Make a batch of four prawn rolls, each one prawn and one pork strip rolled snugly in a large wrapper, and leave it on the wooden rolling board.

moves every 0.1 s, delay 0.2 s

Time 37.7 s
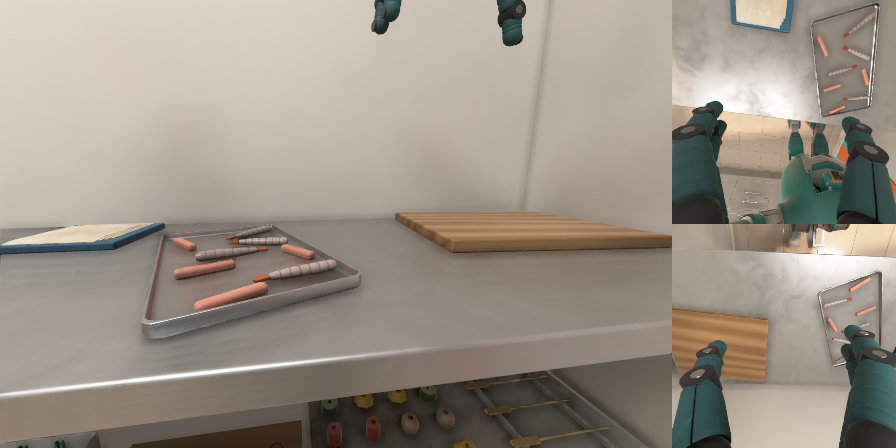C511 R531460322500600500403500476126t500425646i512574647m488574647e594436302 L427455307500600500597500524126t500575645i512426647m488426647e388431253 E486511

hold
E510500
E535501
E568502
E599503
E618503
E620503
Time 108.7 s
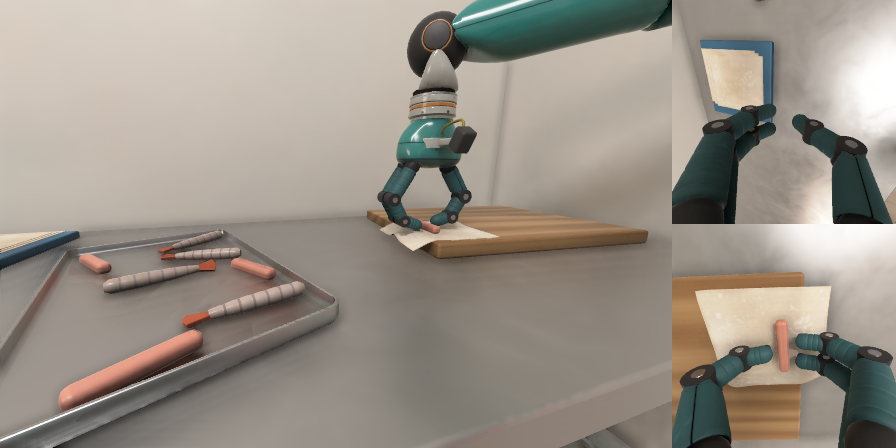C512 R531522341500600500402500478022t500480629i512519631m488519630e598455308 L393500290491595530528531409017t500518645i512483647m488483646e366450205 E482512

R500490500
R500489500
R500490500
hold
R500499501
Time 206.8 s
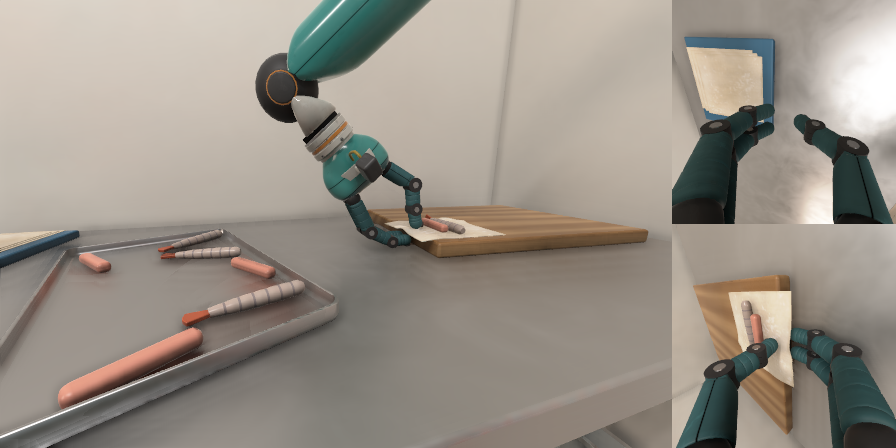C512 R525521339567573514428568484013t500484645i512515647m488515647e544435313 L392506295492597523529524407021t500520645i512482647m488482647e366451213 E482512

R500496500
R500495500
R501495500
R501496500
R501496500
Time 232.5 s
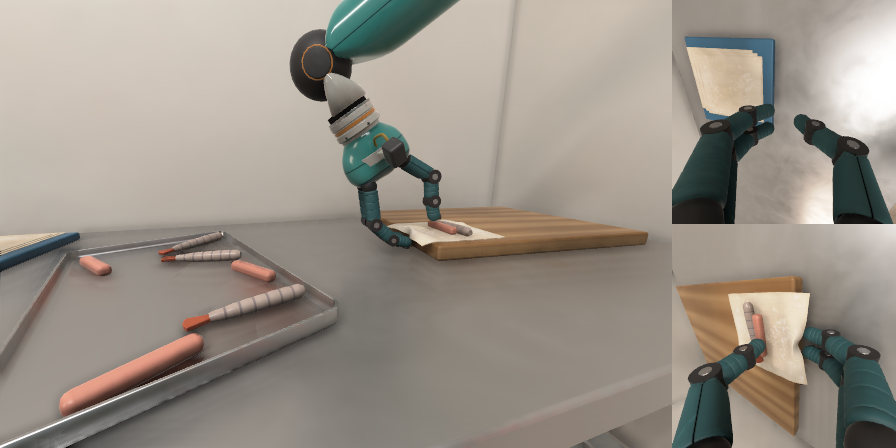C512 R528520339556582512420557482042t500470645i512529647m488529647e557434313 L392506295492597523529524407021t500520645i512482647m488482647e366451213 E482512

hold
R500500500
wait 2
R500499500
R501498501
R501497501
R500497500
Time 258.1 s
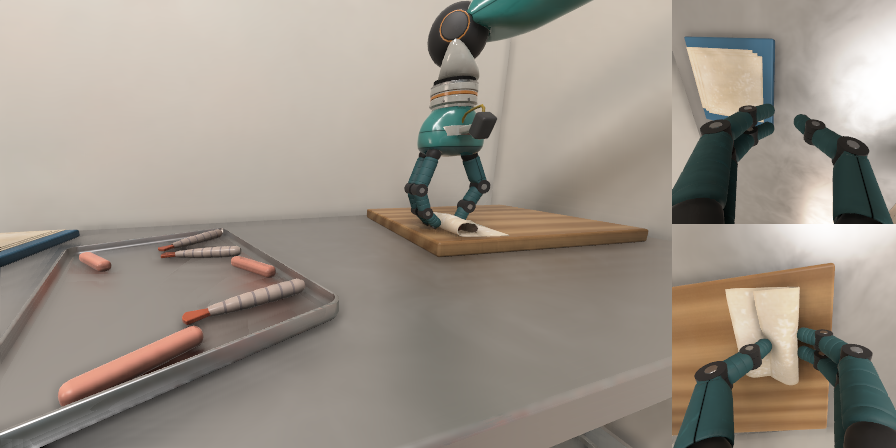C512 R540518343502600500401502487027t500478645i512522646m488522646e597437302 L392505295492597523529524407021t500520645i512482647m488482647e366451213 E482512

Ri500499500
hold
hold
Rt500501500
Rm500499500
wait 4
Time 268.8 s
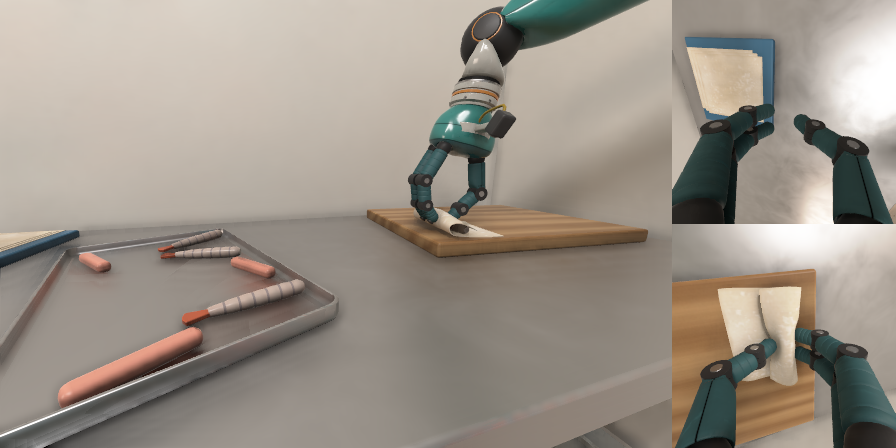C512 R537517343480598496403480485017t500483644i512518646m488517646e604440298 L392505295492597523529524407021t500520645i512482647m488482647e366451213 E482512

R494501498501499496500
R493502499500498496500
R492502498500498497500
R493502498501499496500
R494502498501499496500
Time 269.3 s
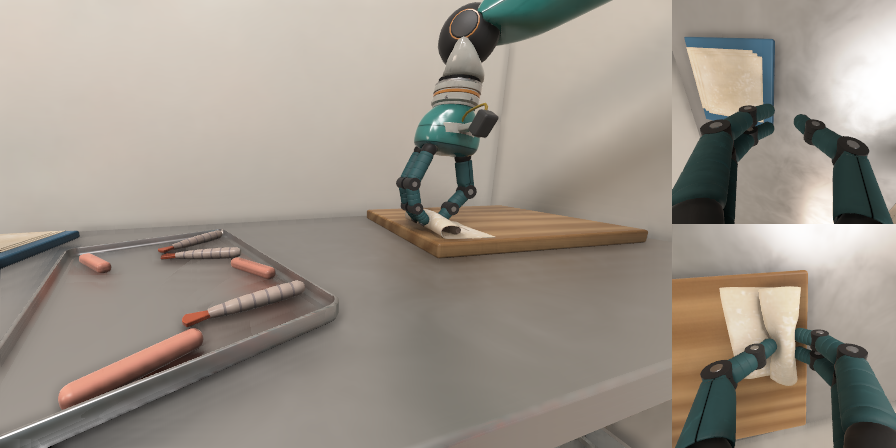C512 R534518342487599497403487482017t500483644i512518646m488517646e600439301 L392506295492597523529524407021t500520645i512482647m488482647e366451213 E482512

R493502498501499496500
R493502498501499496500
R494502498501499496500m500498500
R494502498501499495500
R495503498501499494500
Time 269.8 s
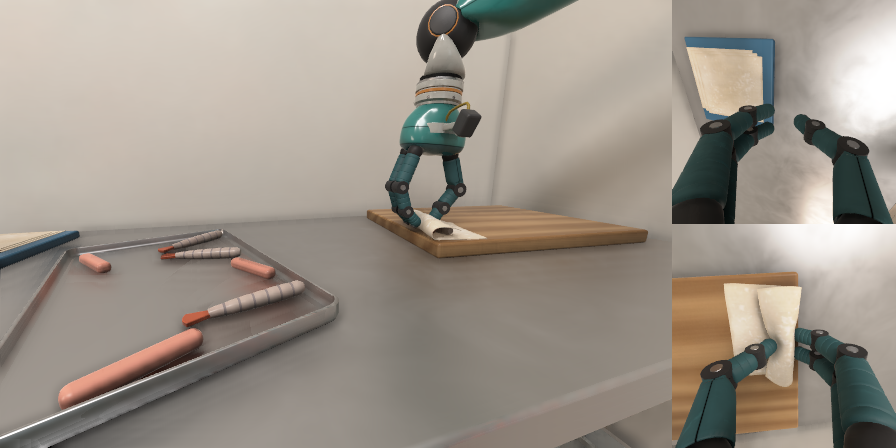C512 R531518341496600499402496479016t500483644i512517646m488517645e593437304 L392506295492597523529524407021t500520645i512482647m488482647e366451213 E482512

R495503499501500495500
R497503500500500497500
hold
R499504499500500500500i500498500
R499503499
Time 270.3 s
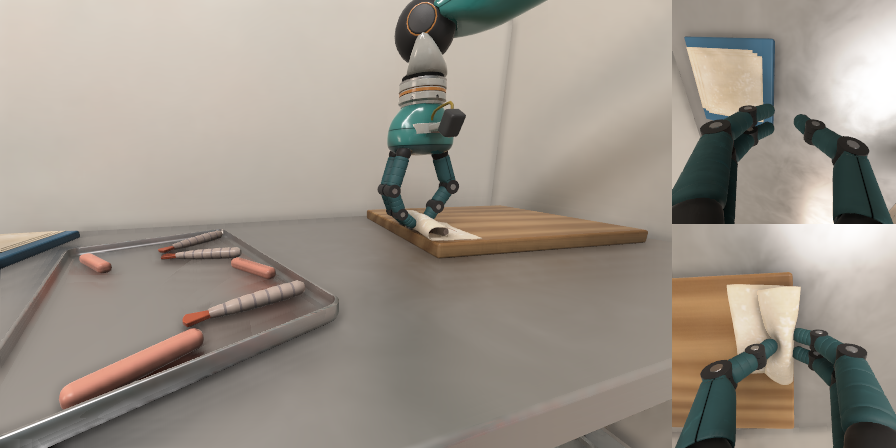C512 R529518341503600500402503479015t500484644i512517646m488516646e589435306 L392506295492597523529524407021t500520645i512482647m488482647e366451213 E482512

hold
Ri500498500m500498500
Rt500502500
hold
Ri500497499
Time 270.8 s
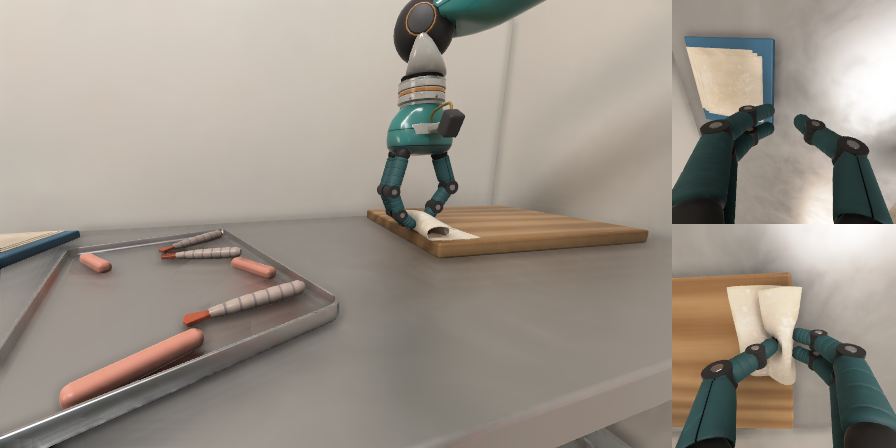C512 R529518341503600501402504479014t500485644i512516646m488516646e589435306 L392506295492597523529524407021t500520645i512482647m488482647e366451213 E482512

Rt500503500
hold
hold
Rm500497499
Rt500503499i500497499
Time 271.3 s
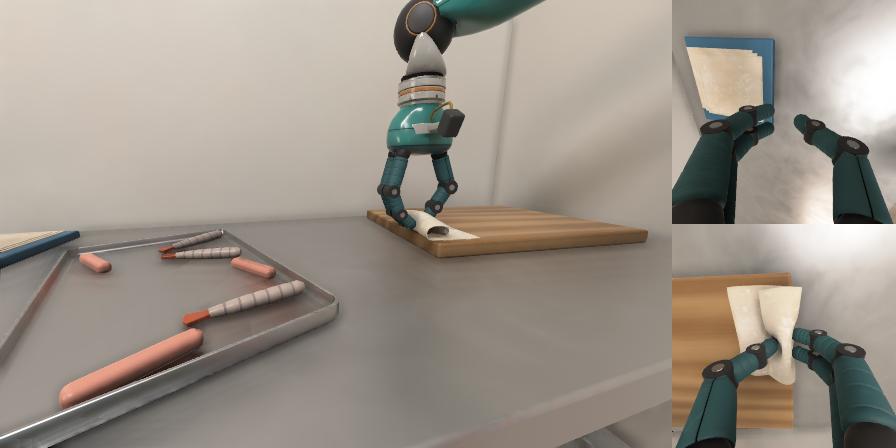C512 R529518341503600501402503479014t500485644i512516646m488516646e589435306 L392506295492597523529524407021t500520645i512482647m488482647e366451213 E482512

hold
hold
hold
R503504501500500499500
R506504501t500501500i500498500m500499500
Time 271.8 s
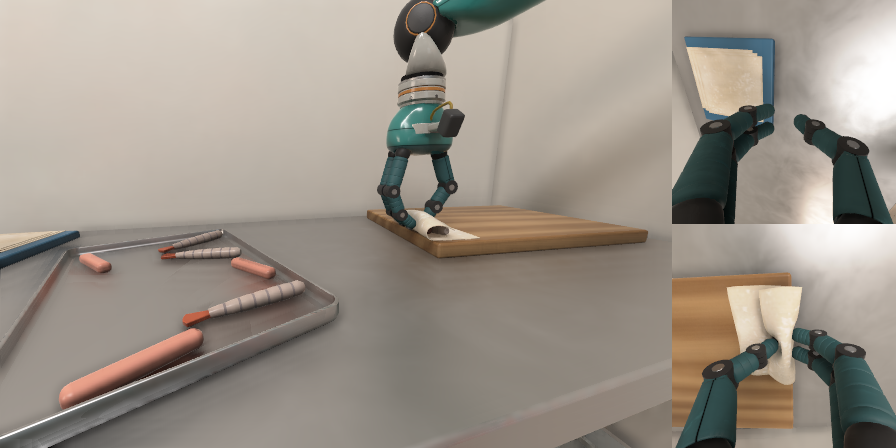C512 R529518341503600501402503479013t500485644i512516646m488515646e589435306 L392506295492597523529524407021t500520645i512482647m488482647e366451213 E482512

R505504501499500499500t500496500i500502500m500503500
Rt500492501i500505500m500506500
R502503500t500491501i500506500m500506500
Rt500492501i500505500m500505500
Rt500496501
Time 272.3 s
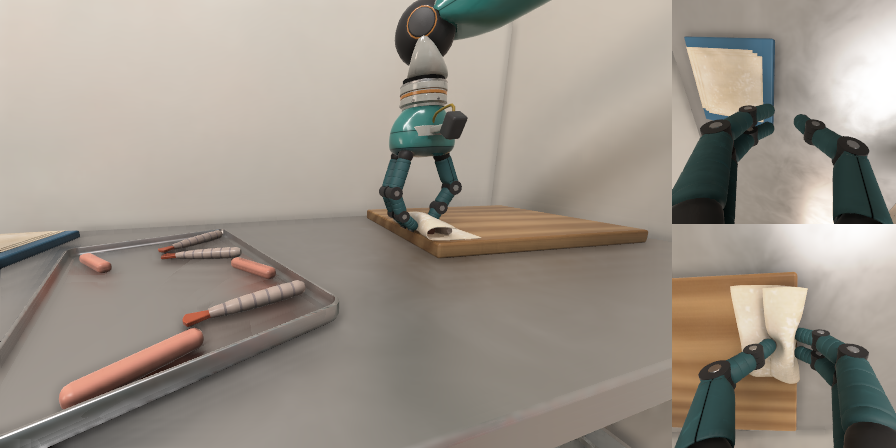C512 R530519341505600500402505479022t500481644i512520646m488520646e589436306 L392506295492597523529524407021t500520645i512482647m488482647e366451213 E482512

Ri500501500m500501500
Rt500500501
Rt500502500i500498500m500499500
Rt500505498i500496499m500496499
R500500501
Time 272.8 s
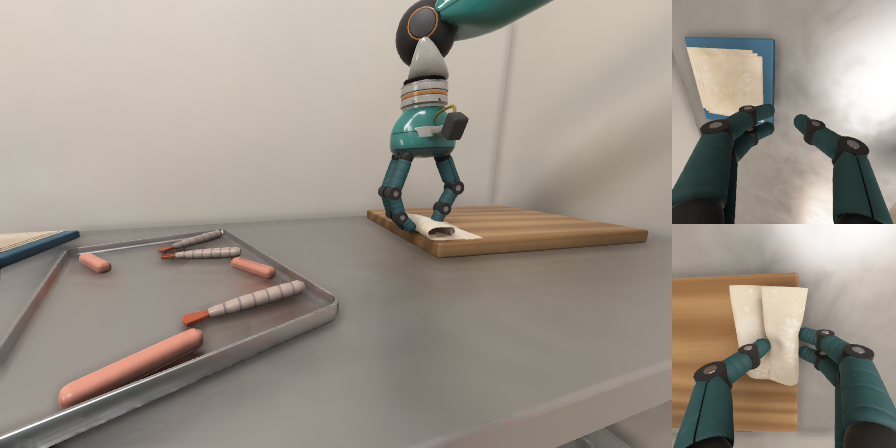C512 R530519341505600500402505479030t500476646i512523646m488523646e589436306 L392506295492597523529524407021t500520645i512482647m488482647e366451213 E482512

Rt500503499m500497500
Rt500500501i500499500m500499500
Rt500499501i500500501m500501501
hold
hold
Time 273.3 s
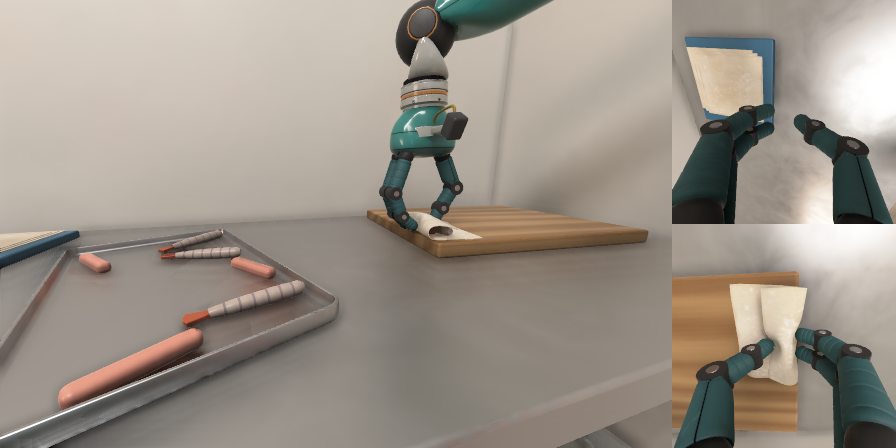C512 R530519341505600500402505479024t500479645i512520646m488520646e589436306 L392506295492597523529524407021t500520645i512482647m488482647e366451213 E482512

hold
Rm500499500
hold
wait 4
R498500499
R496500499501500499500t500499501i500501500m500501500
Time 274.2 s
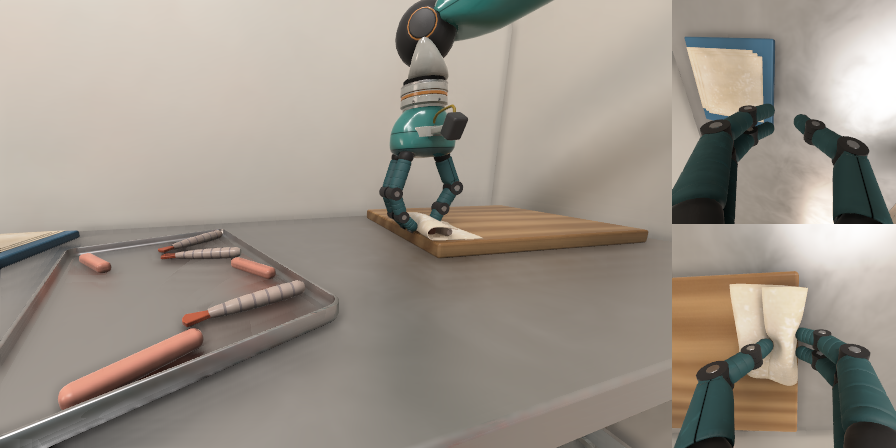C512 R530519341505600500402505479024t500479645i512520647m488520646e589436306 L392506295492597523529524407021t500520645i512482647m488482647e366451213 E482512

R496501500501500496500t500497501i500502500m500503500
R497501500501500493500t500496500i500503500m500504500e484493504
R498501500502500490500t500497500i500503500
R498500500503500489500
R498501499503500489500
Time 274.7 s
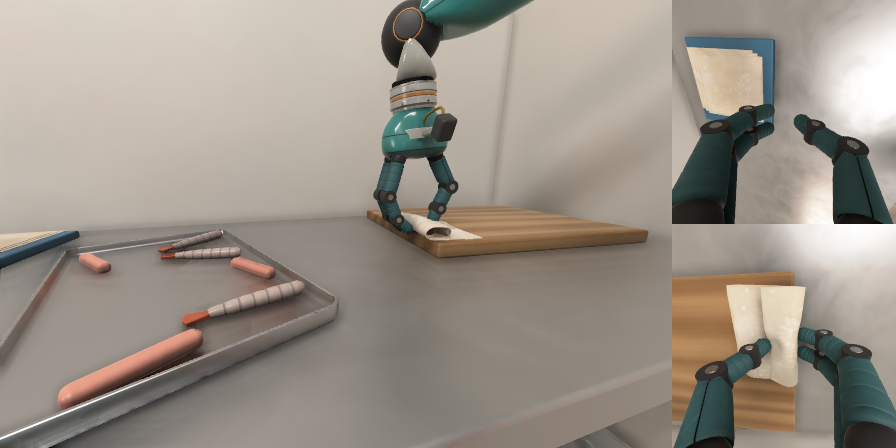C512 R529519341512599502403513479029t500476645i512522647m488523646e585434307 L392506295492597523529524407021t500520645i512482647m488482647e366451213 E482512

R498501499503500489500
R499502500502500491500
R499502500501500493500
R499501500501500496500
hold
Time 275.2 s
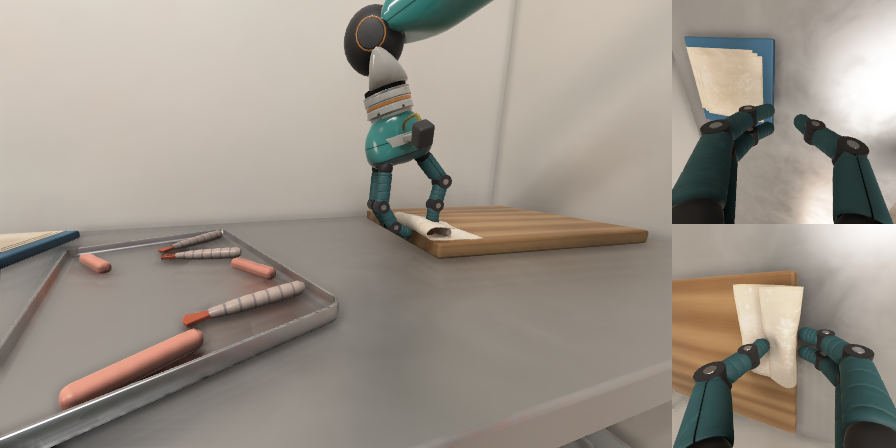C512 R528520341532594506408533480032t500475645i512524647m488524646e572432310 L392506295492597523529524407021t500520645i512482647m488482647e366451213 E482512

hold
hold
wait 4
R501500500500500501500
R502501500499500502500
R502501500499500502500
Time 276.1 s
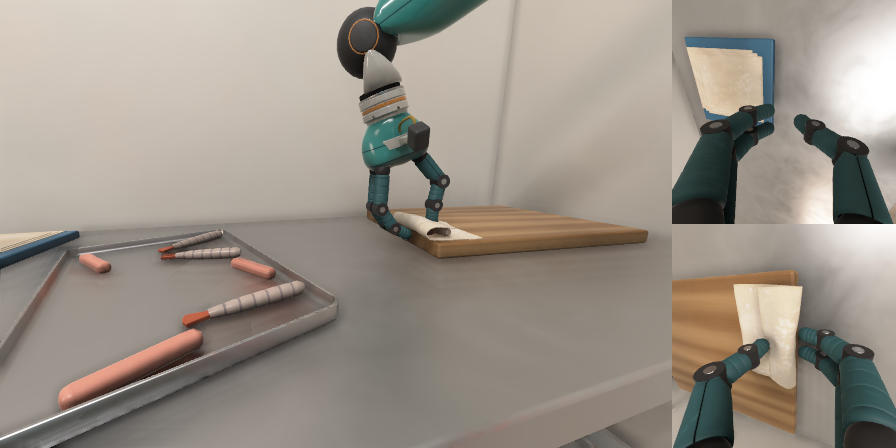C512 R528520341533594507408534480032t500475645i512524647m488524646e571432310 L392506295492597523529524407021t500520645i512482647m488482647e366451213 E482512

R502500501499500502500
R501500500500500502500
R501501500500500502500
R501501500499500503500
R501502500
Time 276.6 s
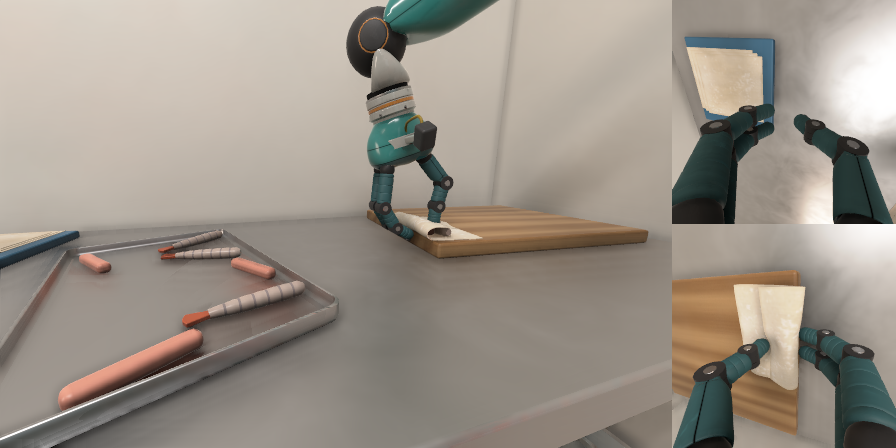C512 R529520341529596506407530480032t500475645i512524647m488524646e574433310 L392506295492597523529524407021t500520645i512482647m488482647e366451213 E482512

R501502500500500502500
R501502500500500502500
hold
R500502500
hold
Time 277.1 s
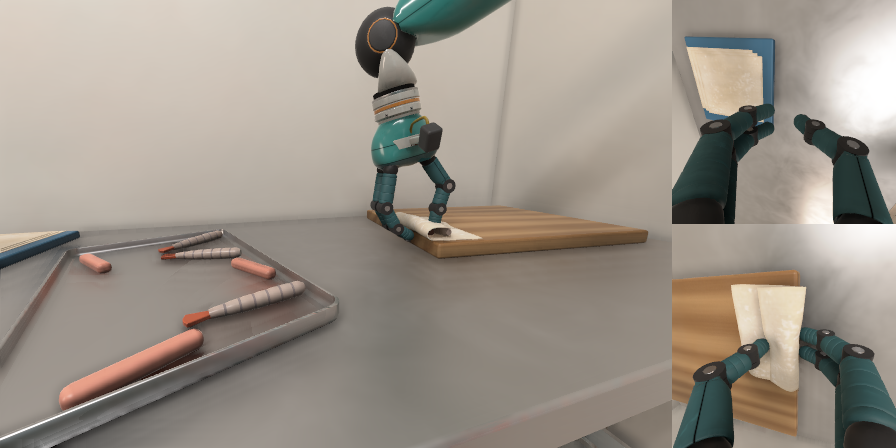C512 R529521341525597505406526479032t500475645i512524647m488524646e577433310 L392506295492597523529524407021t500520645i512482647m488482647e366451213 E482512

hold
R500503500
hold
R499503500
R498503500
R498503500
R498502499t500502500
